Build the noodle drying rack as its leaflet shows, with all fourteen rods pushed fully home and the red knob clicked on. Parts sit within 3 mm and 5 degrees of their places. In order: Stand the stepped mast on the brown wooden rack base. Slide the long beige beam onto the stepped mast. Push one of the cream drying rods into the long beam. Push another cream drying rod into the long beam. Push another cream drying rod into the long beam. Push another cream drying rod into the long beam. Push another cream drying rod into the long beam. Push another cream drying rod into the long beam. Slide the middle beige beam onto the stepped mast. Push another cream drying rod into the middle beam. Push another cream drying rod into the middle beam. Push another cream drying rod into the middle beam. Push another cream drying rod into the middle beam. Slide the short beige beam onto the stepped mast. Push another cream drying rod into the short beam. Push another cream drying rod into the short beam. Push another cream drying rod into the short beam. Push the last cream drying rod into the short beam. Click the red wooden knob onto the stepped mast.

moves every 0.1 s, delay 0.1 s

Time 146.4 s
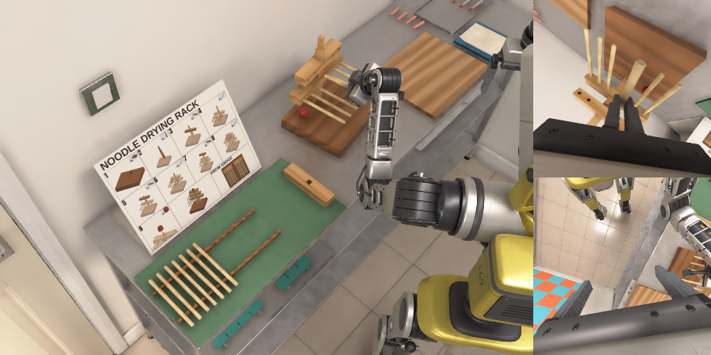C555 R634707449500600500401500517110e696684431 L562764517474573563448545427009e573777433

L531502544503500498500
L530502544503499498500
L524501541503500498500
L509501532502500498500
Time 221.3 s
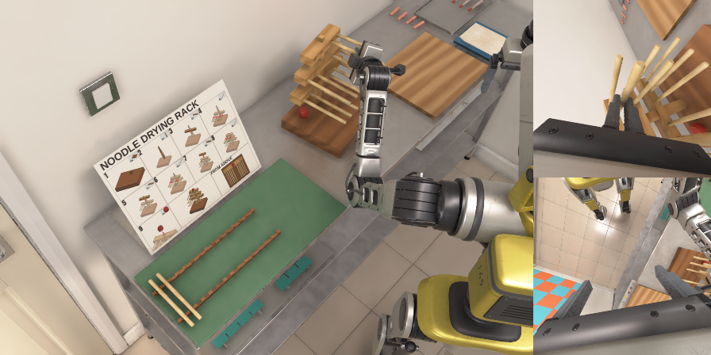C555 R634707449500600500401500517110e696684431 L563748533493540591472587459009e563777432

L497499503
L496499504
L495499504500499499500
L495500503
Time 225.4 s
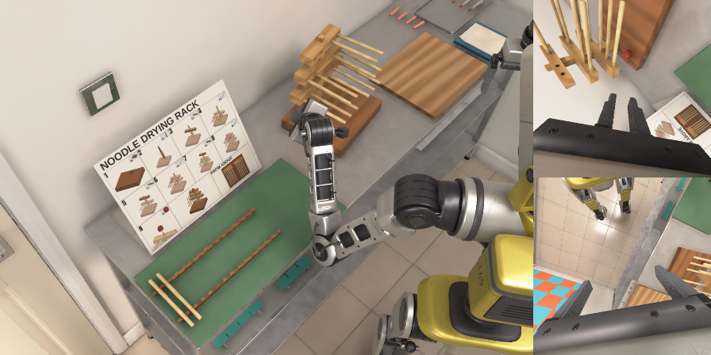C555 R634707449500600500401500517110e696684431 L517762478484561578452564440017e538785391

L467517452493502505500
L468516453493502505500
L469517453492501505500
L469516454492501506500
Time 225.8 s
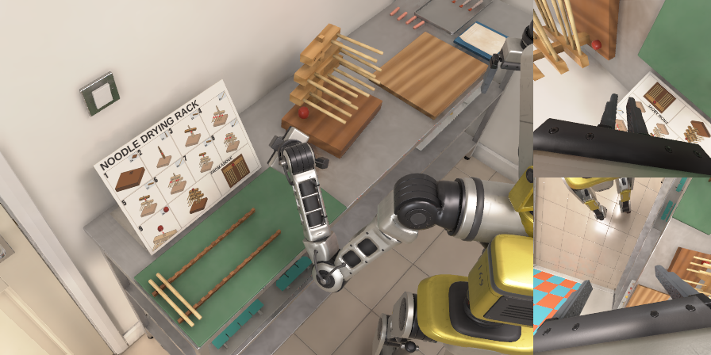C555 R634707449500600500401500517110e696684431 L505768460481566573446555436017e539785379

L468516455493501506500
L467515455493501505500
L466515454492501505500
L465515453492501506500
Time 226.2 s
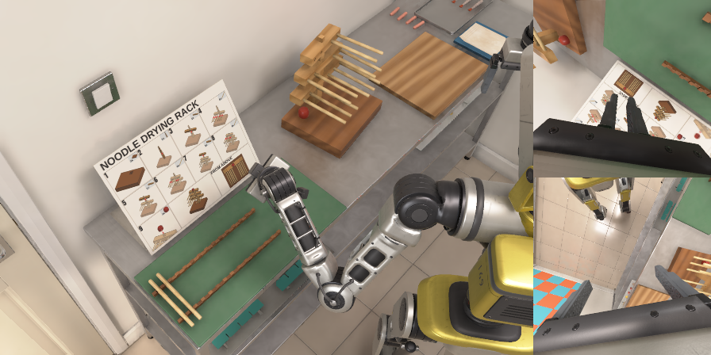C555 R634707449500600500401500517110e696684431 L489775438477573565441542431017e540782363

L466516454493501506500
L468516455493501505500
L469515455493501505500
L468514454493501506500
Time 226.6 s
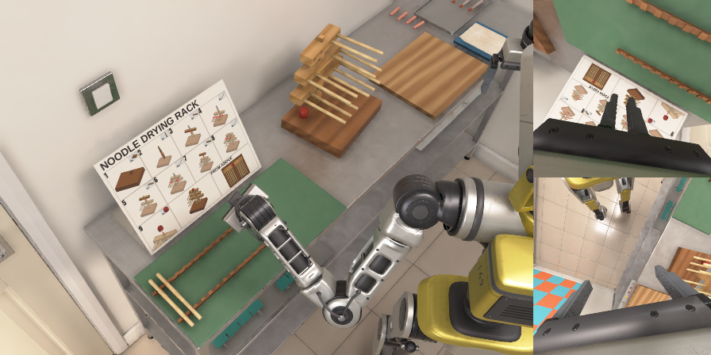C555 R634707449500600500401500517110e696684431 L477781421472576559437531429017e541780356

L468515454493501506500
L468515454493501506500
L468516454493501505500
L467515454493501505500
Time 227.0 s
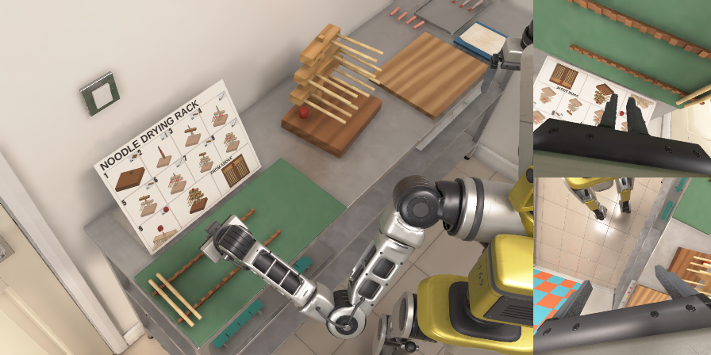C555 R634707449500600500401500517110e696684431 L461788399467580551433518428017e541774347

L467514455492501506500
L467515455492501506500
L468517455493501506500
L474519464495501504500
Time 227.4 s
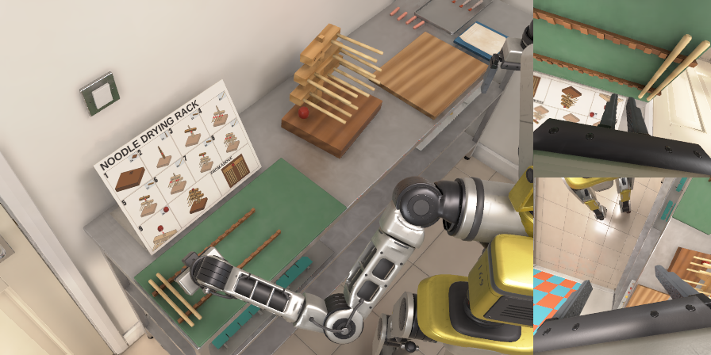C555 R634707449500600500401500517110e696684431 L449794382462581544431506428017e538770344

L484521478496500503500
L493518490
L498509497
hold
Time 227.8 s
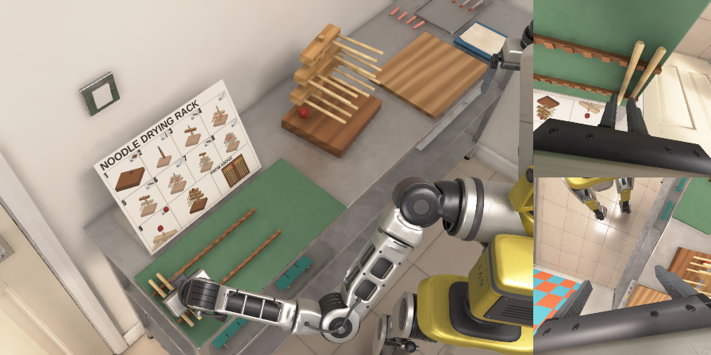C555 R634707449500600500401500517110e696684431 L443802373459582540430500429017e536768343

L500500501
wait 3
L500499501
hold
hold
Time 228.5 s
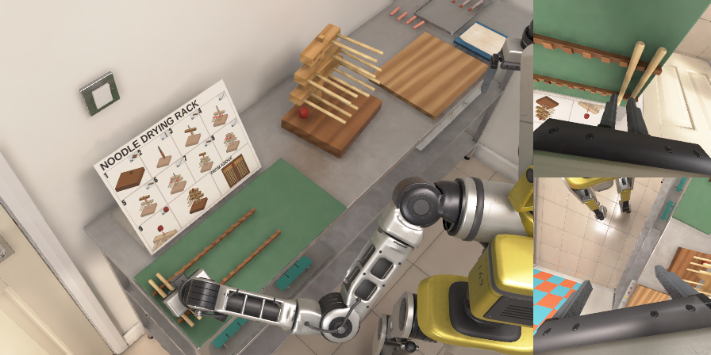C555 R634707449500600500401500517110e696684431 L443802374459582540430500428017e536768344

hold
L499509501
L498518502
L498520502
L499517501
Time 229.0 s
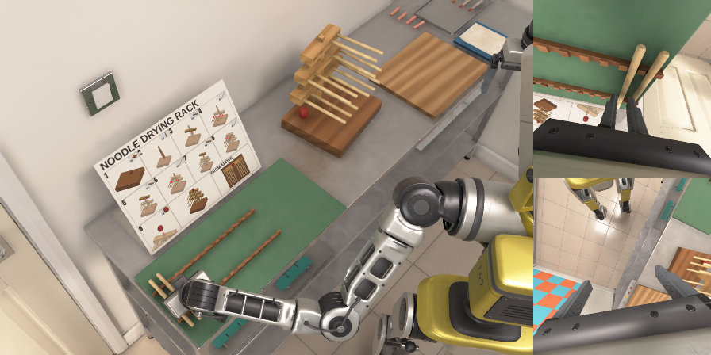C555 R634707449500600500401500517110e696684431 L442807374459582540430500428017e536770345

L500510500
hold
hold
L500500500500501500483
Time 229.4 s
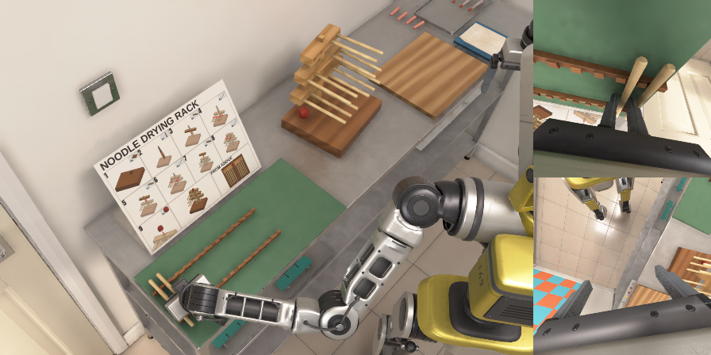C555 R634707449500600500401500517110e696684431 L442810374459582540430500428017e536770346

hold
hold
hold
L500498500
L501488501
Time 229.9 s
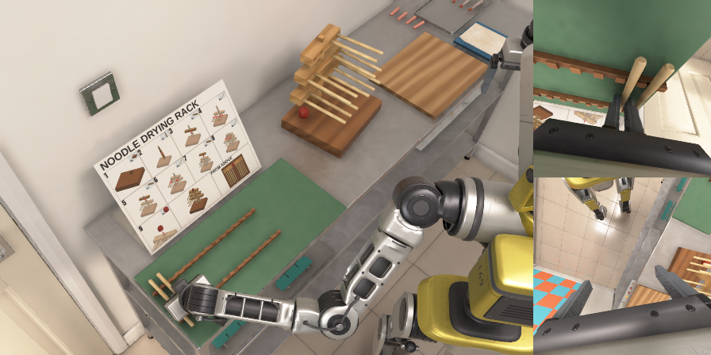C555 R634707449500600500401500517110e696684431 L442810374459582541430500429009e536770346

L504477505
L516473519503499498500e506503498
L527475532506499495500e511509501
L533480540507499494500e512511504
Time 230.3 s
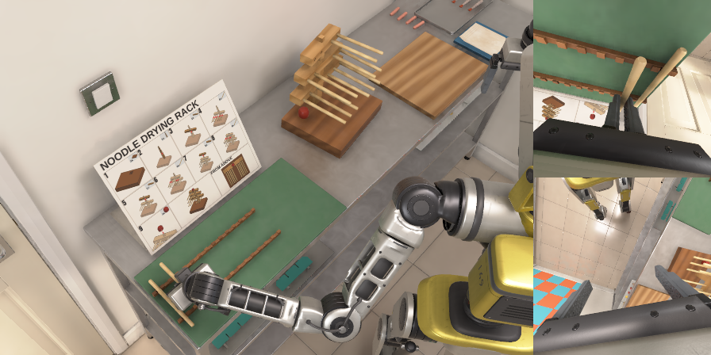C555 R634707449500600500401500517110e696684431 L447801380460581542430504428009e537770345

L535484543507499493500
L536486543507499493500
L537486544508500494500
L537484544508500494500
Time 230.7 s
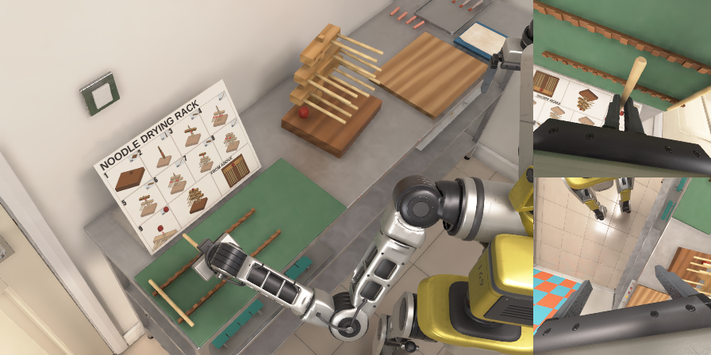C555 R634707449500600500401500517110e696684431 L462794397467580550433517428009e542775347

L538483545507500493500
L538483546507499493500
L537483546508499494500
L537484545508499494500
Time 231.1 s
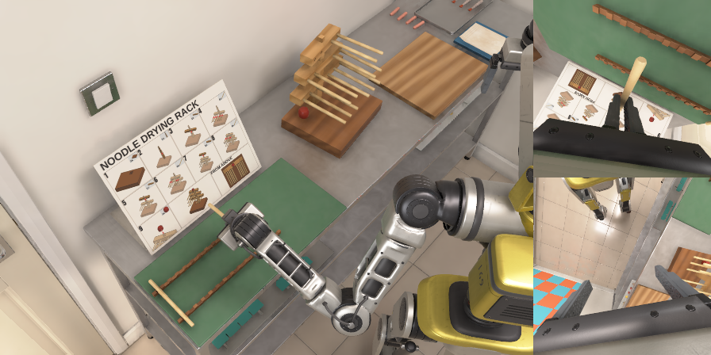C555 R634707449500600500401500517110e696684431 L478786416473577557436530429009e546779351

L537484545508500493500e502512523
L537484546507500493500
L537484546507499494500
L537484544507499494500
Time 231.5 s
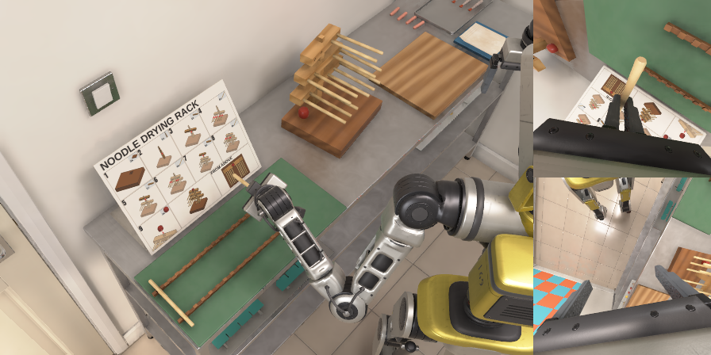C555 R634707449500600500401500517110e696684431 L494779436479573565440543433009e546784360

L536483543508500494500
L535483543508500494500
L535483544507499494500
L536483544507499494500
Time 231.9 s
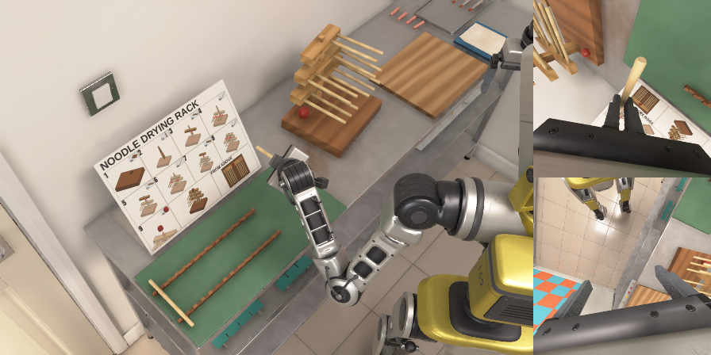C555 R634707449500600500401500517110e696684431 L511772457485566573446557438009e546788375

L536483543507499494500
L535483543508500494500
L535483543508500494500
L535483543507499494500
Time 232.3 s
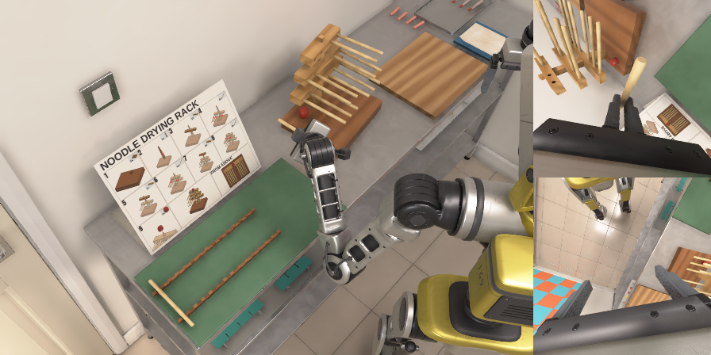C555 R634707449500600500401500517110e696684431 L524765473489560579452566443009e546789386

L536482543507499494500
L537481543508499494500
L537481542508499494500
L537482542507500494500
